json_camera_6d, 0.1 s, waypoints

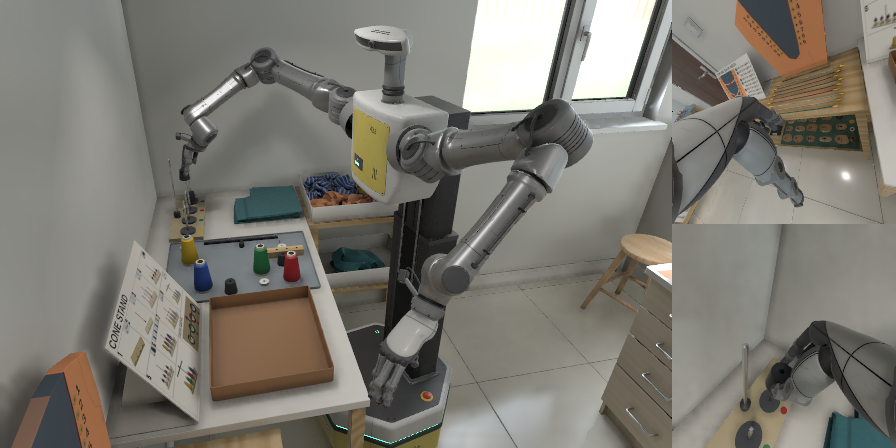R -597 -211 1876, -33 88 34, -38 -45 81, 18, tips 15 27 134, 17 74 136, 7 48 71, -11 45 63. L 119 308 959, -2 87 49, 67 -35 65, 104, tips 9 10 133, 25 -112 135, 6 -113 135, -11 -113 131. Base. Camera 948, 2 -87 -49
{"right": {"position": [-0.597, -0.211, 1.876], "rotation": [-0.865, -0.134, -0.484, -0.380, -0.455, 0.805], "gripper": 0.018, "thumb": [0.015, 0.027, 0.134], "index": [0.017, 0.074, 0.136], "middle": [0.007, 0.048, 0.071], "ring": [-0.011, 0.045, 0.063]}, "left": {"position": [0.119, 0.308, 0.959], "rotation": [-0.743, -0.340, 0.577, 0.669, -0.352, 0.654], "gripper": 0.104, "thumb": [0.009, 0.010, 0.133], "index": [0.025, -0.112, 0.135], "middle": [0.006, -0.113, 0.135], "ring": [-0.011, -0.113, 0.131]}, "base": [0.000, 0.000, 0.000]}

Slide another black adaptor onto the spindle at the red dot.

{"right": {"position": [-0.600, -0.213, 1.888], "rotation": [-0.860, -0.137, -0.491, -0.384, -0.460, 0.801], "gripper": 0.002, "thumb": [0.015, 0.033, 0.133], "index": [0.018, 0.069, 0.135], "middle": [0.007, 0.048, 0.070], "ring": [-0.011, 0.045, 0.063]}, "left": {"position": [0.119, 0.308, 0.959], "rotation": [-0.738, -0.338, 0.584, 0.675, -0.348, 0.651], "gripper": 0.104, "thumb": [0.009, 0.010, 0.133], "index": [0.025, -0.112, 0.135], "middle": [0.006, -0.113, 0.135], "ring": [-0.011, -0.113, 0.131]}, "base": [0.000, 0.000, 0.000]}
